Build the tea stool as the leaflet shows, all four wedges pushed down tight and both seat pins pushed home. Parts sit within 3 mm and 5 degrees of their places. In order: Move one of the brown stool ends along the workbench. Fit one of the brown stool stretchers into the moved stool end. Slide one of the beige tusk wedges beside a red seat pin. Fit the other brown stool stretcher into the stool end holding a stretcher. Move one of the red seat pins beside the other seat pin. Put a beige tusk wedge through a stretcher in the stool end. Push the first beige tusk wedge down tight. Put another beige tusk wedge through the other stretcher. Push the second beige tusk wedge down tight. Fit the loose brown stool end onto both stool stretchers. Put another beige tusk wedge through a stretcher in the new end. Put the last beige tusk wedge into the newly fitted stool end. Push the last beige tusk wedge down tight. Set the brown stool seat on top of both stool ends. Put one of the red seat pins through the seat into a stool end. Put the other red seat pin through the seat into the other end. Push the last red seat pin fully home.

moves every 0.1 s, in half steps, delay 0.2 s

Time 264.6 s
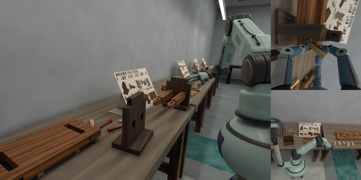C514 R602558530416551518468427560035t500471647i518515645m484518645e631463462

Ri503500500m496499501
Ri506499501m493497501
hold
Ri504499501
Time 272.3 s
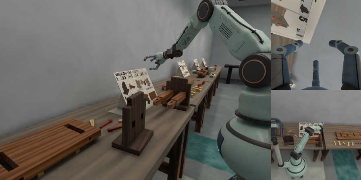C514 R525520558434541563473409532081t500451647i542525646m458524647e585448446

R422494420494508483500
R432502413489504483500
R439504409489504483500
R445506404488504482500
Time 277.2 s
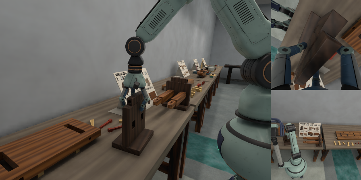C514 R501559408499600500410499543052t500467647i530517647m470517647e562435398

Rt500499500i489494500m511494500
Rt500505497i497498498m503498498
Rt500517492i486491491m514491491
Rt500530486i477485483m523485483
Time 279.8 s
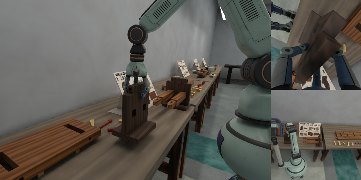C514 R504548414499600500418499558020t500470647i507509641m493509642e570431399

R522498538502536499500
R524498537499534498500t500534483i483485484m518485484
R526496536499534498500
R528492536500536500500
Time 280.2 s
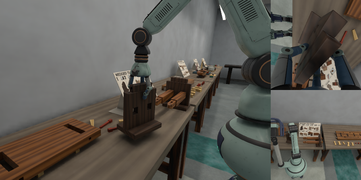C514 R509549423500600501437499578020t500470647i507509642m493509642e572430401

R528490536500536500500i484483484m515482484
R527492535500536500500
R526494533500536500500
R526494533502536499500
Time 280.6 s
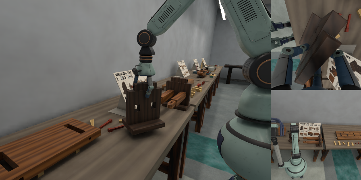C514 R515549431500600500461499592020t500472647i506511641m494511641e575430404

R528496532502534499500
R528496532500534500500i485481484m515481484
R530496531500536500500
R531494530500536500500
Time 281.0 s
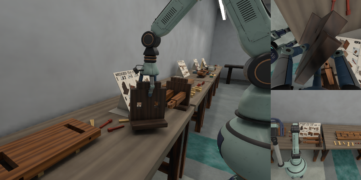C514 R521550439500600501487499599020t500472647i506511641m494511641e577429406

R531494530500536500500
R532492531500536500500
R533492529500534500500
R531492525502534499500
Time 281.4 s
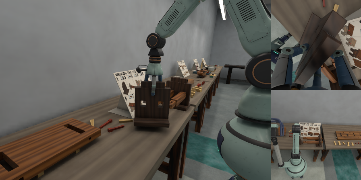C514 R528551445500600501515499599020t500472647i506511641m494511641e579429408

R532494524502536499500
R533496526500536500500
R530506524500530500500m514480484
R521520515500520500500
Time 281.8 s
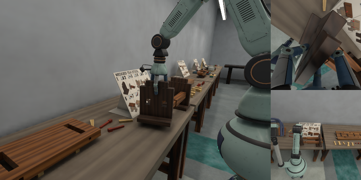C514 R535551451501600501541498591020t500472647i506511641m494511641e581428410

R510526505500510500500i486480484
R503520501
R500510500
R499500498
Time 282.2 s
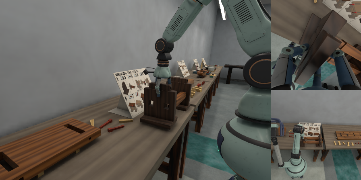C514 R539557454501600501553498585020t500472647i506511641m494511641e579430413

hold
hold
hold
R500504500t500518493i492491493m508491493
Rt500500499i499500500m501500500
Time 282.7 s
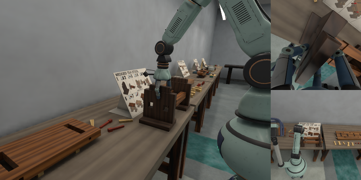C514 R539558454501600501553499585020t500472647i506511641m494511641e579430413

Rt500497500i502501500m498501500
Rt500495500i504500500m497500500
Rt500489500i515505502m485505502
Rt500482500i531510504m470513504
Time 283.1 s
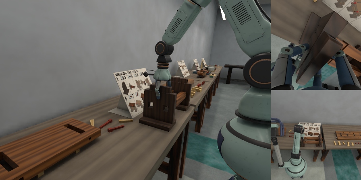C514 R539558454501600501553499585025t500470646i507514641m493514641e579431414

Rt500488500i536512503m465514503
Ri523507503m476506503
Ri508501501m491499501
Rt500501500i499498501m500496501
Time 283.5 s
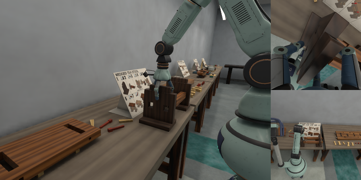C514 R539559454501600501553499585077t500454647i540524645m461526646e579431414

hold
hold
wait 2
R502472499
R502444499
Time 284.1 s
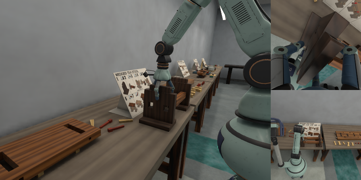C514 R539559454501600501553499585074t500455647i539523646m461522646e579431414

R501426494
R499422484502500499500
R496432453503502498500
R495450422502502496500t500494500i505503500m495503500
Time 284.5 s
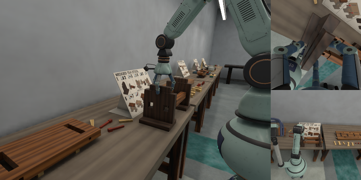C514 R539546453501600502553498585074t500455647i539523646m461522646e586425406

R491480406502502496500
R486514412505502497500
R470554446
R457586478502500499500
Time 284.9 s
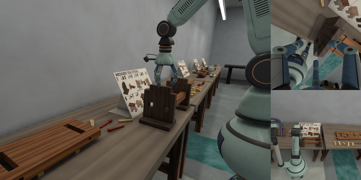C514 R537538436503600505554494584083t500450647i543525646m457525647e592422397

R455598496
R460600500
R467602497
R471604492
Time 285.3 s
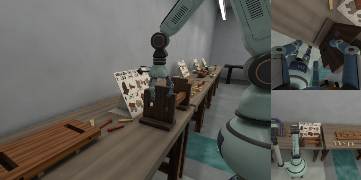C514 R529556431504600507554492584085t500449647i544525646m456525646e575430404

R476602492499498503500
R484598494
R495586496
R500572496498500501500
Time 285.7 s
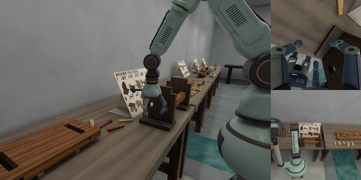C514 R523579430504600506553492584085t500449647i544525646m456525646e557442410

R502554499
R503540501
R501520502
hold
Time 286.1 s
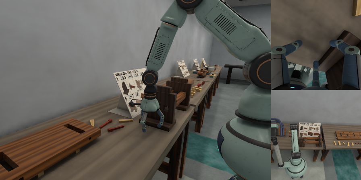C514 R523593429504600506553493584085t500449647i544525646m456525646e550451414

hold
hold
R507500510
R515500519
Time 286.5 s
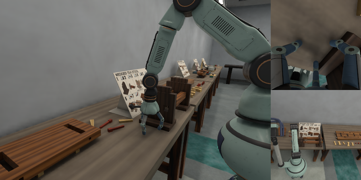C514 R523595429504600506553493584085t500449647i544525646m456525646e549452414

R517500522
R515500519
R513500520500500500500
R514500522m500503500
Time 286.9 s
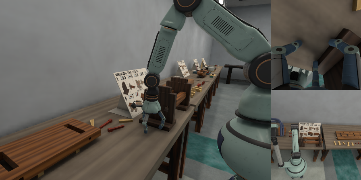C514 R525595433503600506553493584083t500449647i544521646m456523646e551451416

R515500524i500505500m500504500
R515500526i500506500
R514500529m500505500
R517500534i500506501
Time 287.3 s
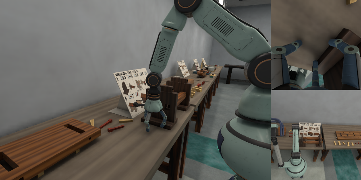C514 R528595438503600506553493584083t500449647i544523646m456523646e553451419

R521500539i500507501m500506501
R523500540m500507501
R523500540i500506500
R525500539i500506500m500507500
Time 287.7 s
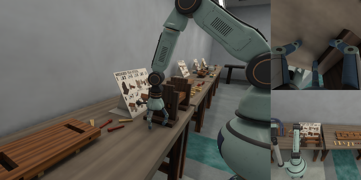C514 R532594445503600506553493584084t500449647i544524647m456523647e555451424

R521500532
R516500525m500507499
R513498520
R512498518i500505499
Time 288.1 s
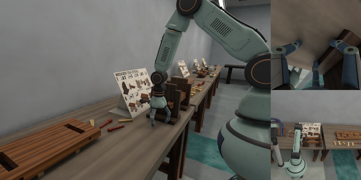C514 R537594451503600506553494584085t500449647i544526647m456525647e558451427

R504500507
R498502497
R495502492
R493500490
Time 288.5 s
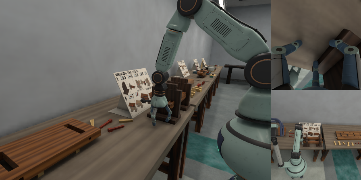C514 R537594452503600506553493584085t500449647i543526647m457526646e559451428

R496500493i501501500
Ri501497500m500497500
Ri501495500m500495500
Ri500496500
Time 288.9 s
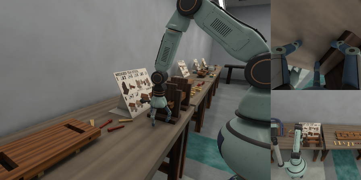C514 R537594451503600506553493584088t500449647i544529646m456530646e558451427

R497496499t500506500i496495500m504495500
R493476493t500501500i499499500m501498500
R486452490500498500500t500508499i490494499m510494499
R483430506498492497500t500504500i496498500m504498500
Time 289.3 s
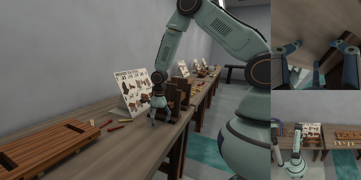C514 R536592451503600506553493584081t500453647i542524646m458525646e559450426

R480414527495484492500t500512500i490494500m510494500
R486406540491478489500t500506500i493496500m507496500
R491402544489476490500t500517496i478487494m522487494
R490398540488476493500t500504500i496498500m504498500
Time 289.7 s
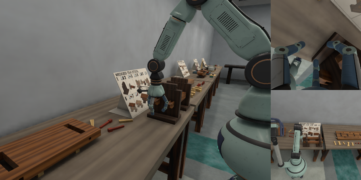C514 R532574455507600503543494590062t500462646i534519646m466520646e566441421

R490396533487476494500t500504500i496498500m504498500
R494402523485478495500t500511498i489494497m511494497
R496412517486480497500t500503501i499499502m501499502
R499436510490486499500t500502501i500500502
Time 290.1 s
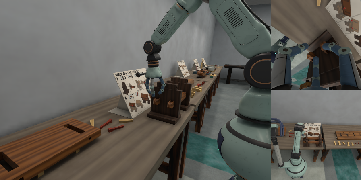C514 R531554462511599496528501596045t500468646i526515645m474515645e571437419

R502460506494492499500t500505499i493496498m507496498
R500480504497496499500t500499501i502502501m498501501
hold
hold
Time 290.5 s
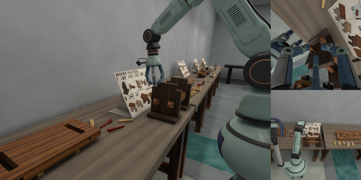C514 R531541463512599491519507598027t500476645i518510644m482510644e575434418

hold
Rm498501500
Ri501500500 B501501500
B502504500
B503508500
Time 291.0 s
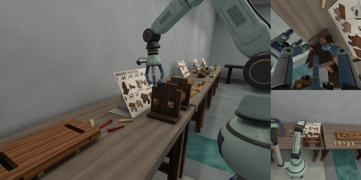C514 R531541464512599491519507598039t500472647i524514647m476514646e575434418

B504512500
B506516500
B508520500
B510524500
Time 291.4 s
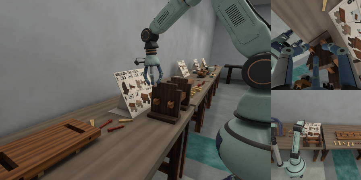C514 R526541460512599491519507598040t500472647i524514647m476514646e571434415

B511527500
B511529500
B512531500
B513533500
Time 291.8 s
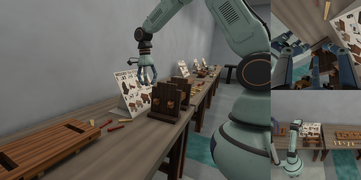C514 R516541453512599491519507598040t500472647i524514647m476514646e561434407

B514536500
B515537500
B515537500
B515537500
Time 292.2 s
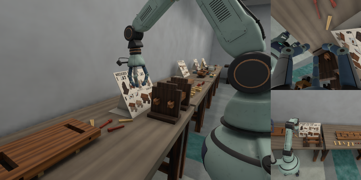C514 R503541443512599491519507598040t500472647i524514647m476514646e547434397

B514536500
B514537500
R499500498 B514535500
B513533500
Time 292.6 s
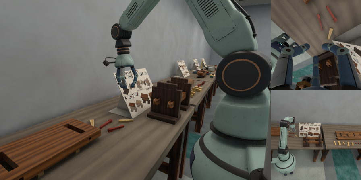C514 R488541433512599491519507598040t500472647i524514647m476514646e533434387

B512531500
B511529500
B510526499
B509523499
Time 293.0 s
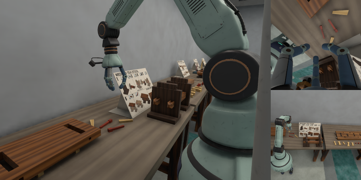C514 R476542423512599491519507598040t500472647i524514647m476514646e521434378

B508520500
B507516501
B505512500
B503508500
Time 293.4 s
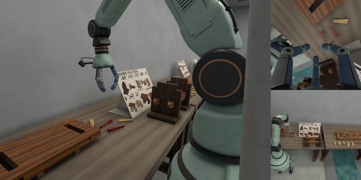C514 R469542418512599491519507598040t500472647i524514647m476514646e515434373

hold
hold
hold
hold
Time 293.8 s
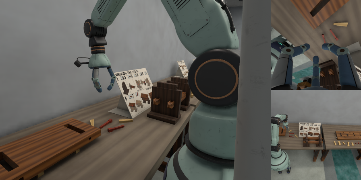C514 R466542416512599491519507598040t500472647i524514647m476514646e511434371

hold
R483510518497496499500
R463520538494490502500
R447534554492486503500
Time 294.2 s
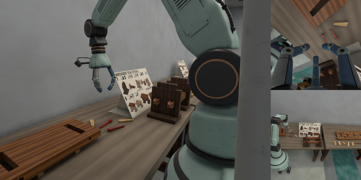C514 R466542417512599491518507598040t500472647i524514647m476514646e511434371

R442544561489484502500
R443552566489484502500
R445558566489482505500
R450564563487480506500
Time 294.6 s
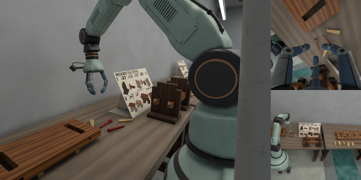C514 R453551431513598484506516599040t500472647i524514647m476514646e499451386

R456570562488478508500
R463576557488478508500
R468580550487478509500
R476580537488478510500
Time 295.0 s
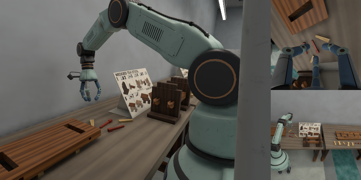C514 R443566444512596476489526596040t500472647i524514647m476514646e490477399

R486576526489480509500
R495558515493484507500
R498540508494490506500
R499518506
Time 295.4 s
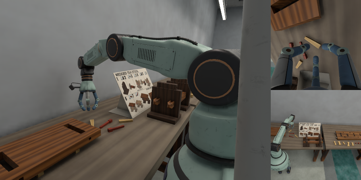C514 R440582450511594469473533591040t500472647i524514647m476514646e488502406

hold
R500500500
hold
hold
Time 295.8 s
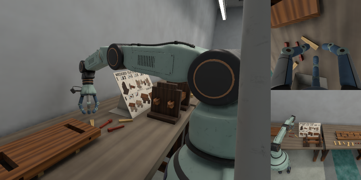C514 R440584451510594468472533590040t500472647i524514647m476514646e488506407

R510500493
R520500487
R522498486
R514498489
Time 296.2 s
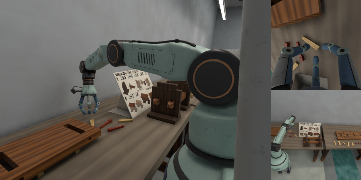C514 R442585450510594468472533590040t500472647i524514647m476514646e489499406

R506498494
R502500499
hold
hold
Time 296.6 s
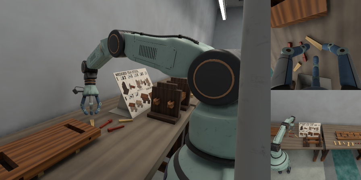C514 R444584448510594468472533590040t500472647i524514647m476514646e490494406

R502518499499498498500
R502536496
R502540496
R502534496
R502528496
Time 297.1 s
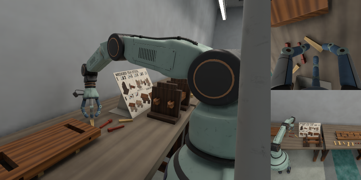C514 R444590448511594468471534589040t500472647i524514647m476514646e489499406

R500522496
R499512498
hold
hold
